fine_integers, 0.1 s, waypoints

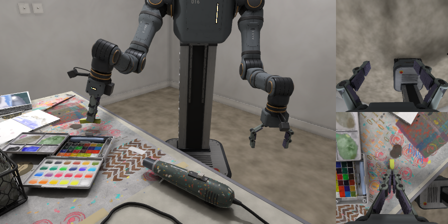R 559 -410 790, -2 -32 -95, -100 7 0, 1. L 531 217 660, 0 0 -100, 0 -100 0, 106. Camera 1293 -126 1140, -91 -3 -41, -3 100 0
55870,-41017,78963,19670,-21037,3250,85,53122,21694,66015,-31405,-3,37,10599

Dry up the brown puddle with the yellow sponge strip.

56208,-43186,78832,21744,-19202,3699,0,53117,21691,66029,-31405,-4,17,10600
